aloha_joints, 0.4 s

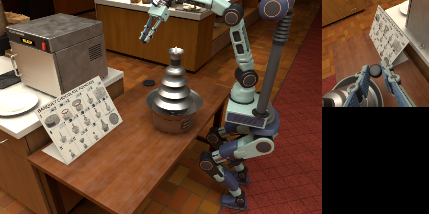R joints -25 16 -32 69 50 83 -72, 571 187 479, 28 64 -72, 92 -40 0, 26. Torso joints 187. Base. Camera 57 1439 923, 27 -80 -54, -95 -33 1
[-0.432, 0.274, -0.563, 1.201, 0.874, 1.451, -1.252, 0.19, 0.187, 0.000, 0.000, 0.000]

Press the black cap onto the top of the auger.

[-0.498, 0.131, -0.528, 1.264, 0.784, 1.492, -1.203, 0.09, 0.187, 0.000, 0.000, 0.000]
